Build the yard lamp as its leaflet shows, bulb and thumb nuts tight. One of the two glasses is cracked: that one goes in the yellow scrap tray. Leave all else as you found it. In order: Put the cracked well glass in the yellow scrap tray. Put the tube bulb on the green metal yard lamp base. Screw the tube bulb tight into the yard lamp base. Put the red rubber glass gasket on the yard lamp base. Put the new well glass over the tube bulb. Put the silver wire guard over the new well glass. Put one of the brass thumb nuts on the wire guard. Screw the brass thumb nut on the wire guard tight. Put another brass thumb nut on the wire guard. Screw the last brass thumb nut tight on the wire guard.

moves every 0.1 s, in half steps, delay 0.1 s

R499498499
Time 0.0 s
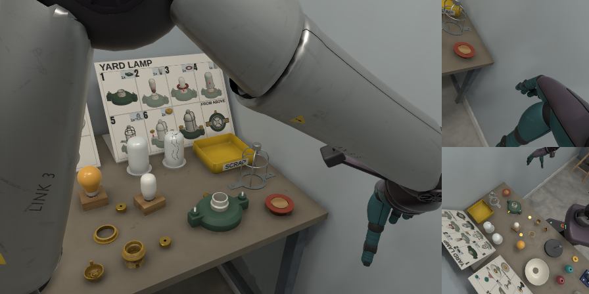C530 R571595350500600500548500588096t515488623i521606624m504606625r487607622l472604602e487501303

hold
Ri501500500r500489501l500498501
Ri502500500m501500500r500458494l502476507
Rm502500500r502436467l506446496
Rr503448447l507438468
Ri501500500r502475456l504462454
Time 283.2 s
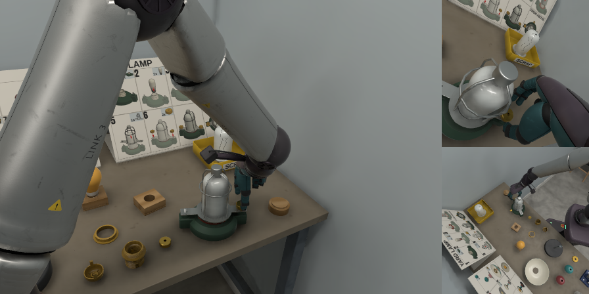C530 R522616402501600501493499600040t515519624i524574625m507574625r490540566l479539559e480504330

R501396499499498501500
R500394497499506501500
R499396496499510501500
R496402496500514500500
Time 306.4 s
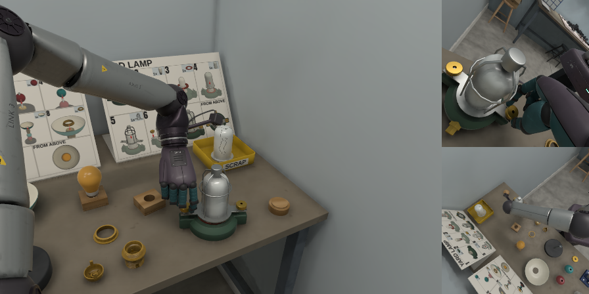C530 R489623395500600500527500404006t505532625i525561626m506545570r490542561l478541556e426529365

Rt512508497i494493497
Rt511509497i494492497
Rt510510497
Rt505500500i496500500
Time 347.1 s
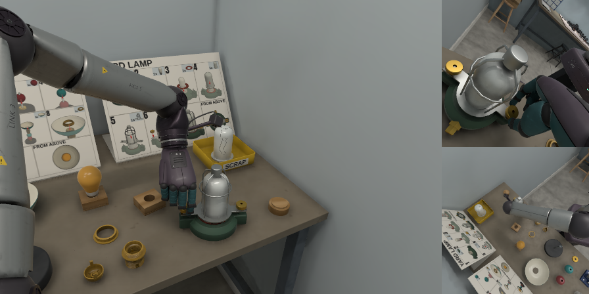C530 R489624395500600500527500404009t512530625i518565626m507545569r490541562l479541556e426530365

Rt503498500i497501500
Rt502495500i499504500
Rt501495500i499505500
Rt496497500i504503500
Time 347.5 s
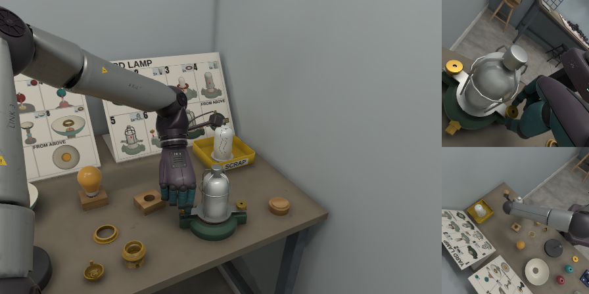C530 R489624395500600500527500404014t516527625i515567626m507545569r490541562l479541556e426530365

Rt488501500i510500500
Rt484505500i515495500
Rt486508499i514492499
Rt494509499i507492499
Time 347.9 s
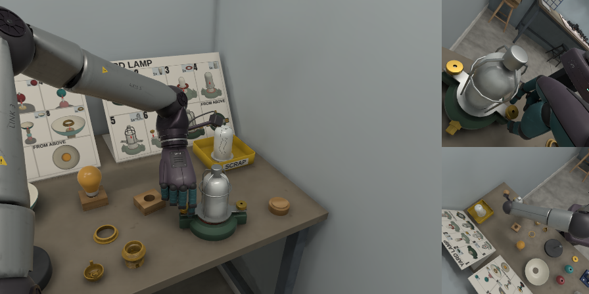C530 R489624395500600500526500404011t500529625i530565626m507545569r490541562l479541556e426530365

Rt502510500i498491499
Rt508511500i494490498
Rt509507500i494492498
Ri496494498
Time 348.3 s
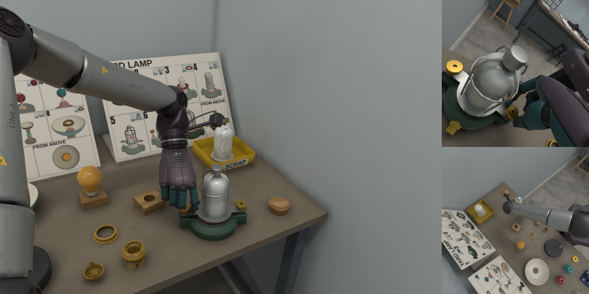C530 R489624395500600500526500404001t501536625i529559625m507545569r490541562l479541556e426530365

Rt509505499i495494498
Rt510505499i495495498
Rt511505498i494495497
Rt512506498i493494497
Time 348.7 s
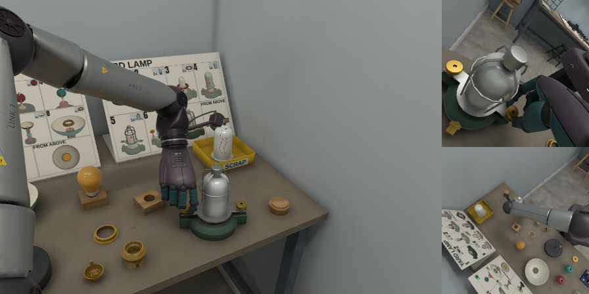C530 R489624395500600500527500404005t504533625i525562626m507545569r490541562l479541556e426530365

Rt512507497i493494497
Rt512508498i494492498
Ri496491498
Rt505500500i497501500
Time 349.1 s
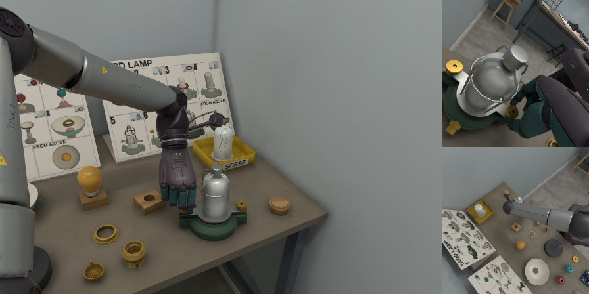C530 R489624395500600500527500404010t513529625i516565626m507545569r490541562l479541556e426530365

Rt503497500i498503500
Rt502496500i499505500
Rt499497500i502503500
Rt491499500i508501500
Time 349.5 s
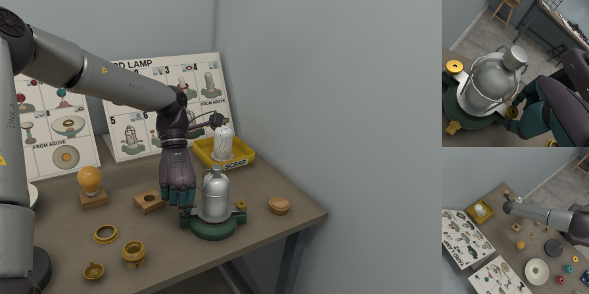C530 R489624395500600500526500404016t516526625i515569626m507545569r490541562l479541556e426530365

R500500497t485504500i514496500
Rt484508500i515493500
Rt490509499i509492499
Rt499509500i501491499
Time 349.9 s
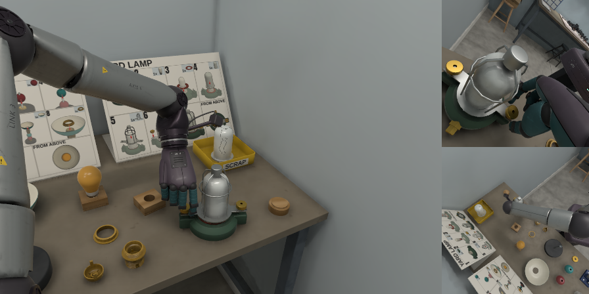C530 R489624395500600500526500404010t500530625i530565626m507545569r490541562l479541556e426530365

Rt507510500i495490498
Rt509510499i494490497
Rt509506500i495494498
Rt509505500
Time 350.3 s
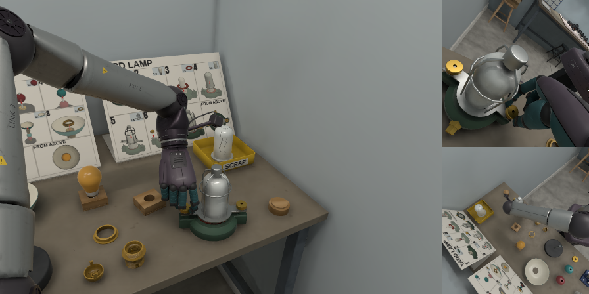C530 R489624395500600500526500404001t501536625i529559625m507545569r490541562l479541556e426530365

Rt510504499i495495498
Rt510505498i494495497
Rt511505498i493495497
Rt511506498i493494498
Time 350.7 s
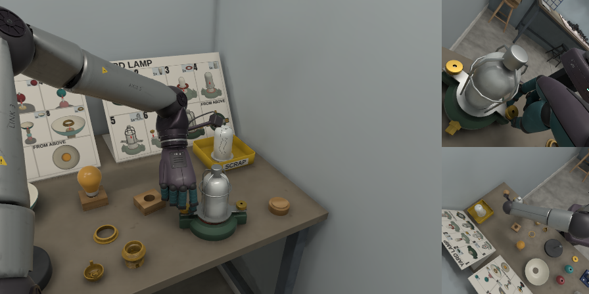C530 R489624395500600500527500404005t505533625i525562625m507545569r490541562l479541556e426530365

Rt511508498i493493498
Rt510509498
Rt508510497
Rt504498500i499502500
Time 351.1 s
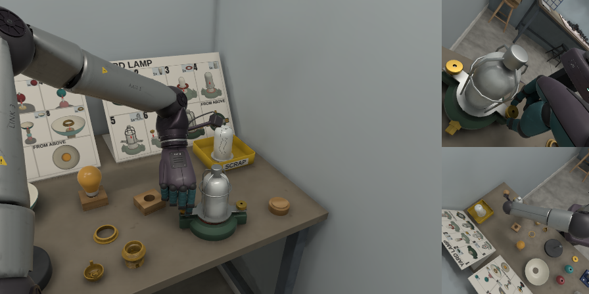C530 R489624395500600500527500404010t514530625i516565626m507545569r490541562l479541556e426530365

Rt503495500i499505500
Rt500495500
Rt494497500i505503500
Rt487502500i512498500
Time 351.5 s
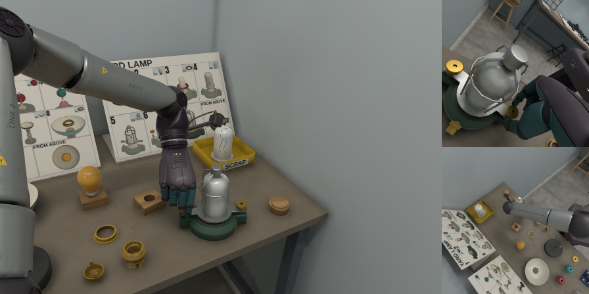C530 R489624395500600500526500404017t514525625i516569626m507545569r490541562l479541556e426530365

Rt484507500i515494500
Rt488509499i512492499
Rt495509499i504492499
Rt504510499i497491498
